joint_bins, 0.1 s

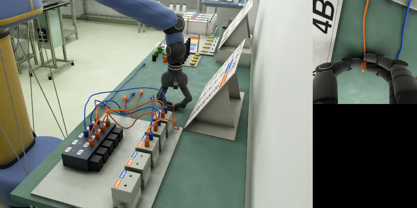R joints 88 15 -124 53 -59 18 -58, 984 -186 6, 1 0 -100, -98 -20 -1, 7, tips 0 -19 159, 15 8 160, -15 13 161. Torso joints 843. Camera 1176 -1233 622, -22 84 -49, 97 26 2

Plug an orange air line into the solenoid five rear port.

128 128 128 128 128 128 128 8 128 128 128 128 129 128 128 127 128 128
